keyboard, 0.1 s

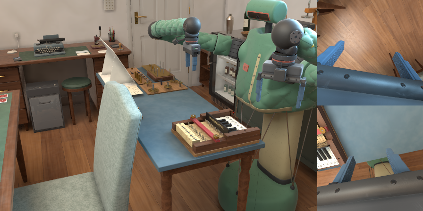R 160 472 1622, -1 100 -1, -33 0 94, 70. L 369 390 935, 0 100 0, 87 0 -49, 110. Camera 1557, -1 39 92, 100 2 0

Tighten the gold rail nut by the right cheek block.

R> a1 f5 w2
